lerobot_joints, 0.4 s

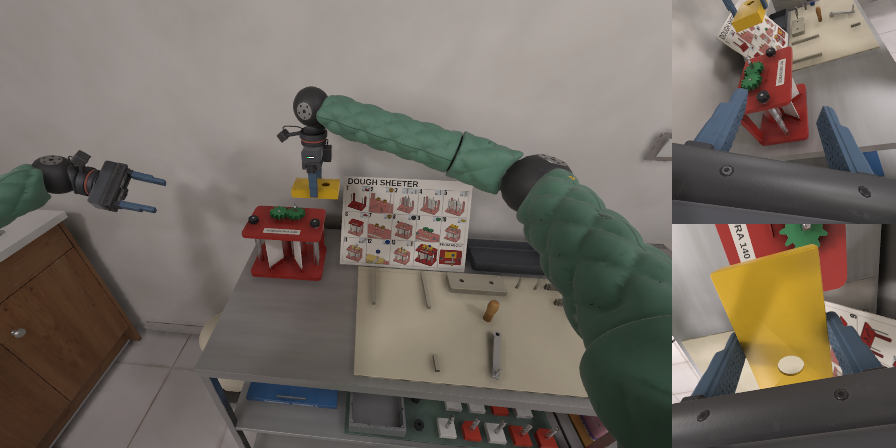R joints 85 32 -76 90 85 -101 -16, 858 -104 1180, -1 -1 -100, 96 -29 0, 71. L joints 75 56 -75 82 152 -73 62, 854 301 1197, -11 -95 -31, -79 27 -55, 65. Torso joints 789. Base. Camera 153 -15 1563, 79 -16 -59, -20 -98 0
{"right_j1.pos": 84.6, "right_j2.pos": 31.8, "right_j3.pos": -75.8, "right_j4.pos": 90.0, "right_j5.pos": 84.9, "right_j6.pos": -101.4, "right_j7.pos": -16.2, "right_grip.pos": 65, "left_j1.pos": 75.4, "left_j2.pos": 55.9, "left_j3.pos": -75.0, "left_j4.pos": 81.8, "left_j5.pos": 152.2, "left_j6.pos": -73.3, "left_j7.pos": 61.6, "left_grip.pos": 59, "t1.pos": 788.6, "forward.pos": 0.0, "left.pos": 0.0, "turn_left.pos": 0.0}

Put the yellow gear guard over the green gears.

{"right_j1.pos": 83.7, "right_j2.pos": 21.3, "right_j3.pos": -77.2, "right_j4.pos": 77.1, "right_j5.pos": 81.0, "right_j6.pos": -98.6, "right_j7.pos": -19.0, "right_grip.pos": 56, "left_j1.pos": 75.4, "left_j2.pos": 55.9, "left_j3.pos": -75.0, "left_j4.pos": 82.0, "left_j5.pos": 152.1, "left_j6.pos": -73.2, "left_j7.pos": 61.7, "left_grip.pos": 59, "t1.pos": 788.5, "forward.pos": 0.0, "left.pos": 0.0, "turn_left.pos": 0.0}
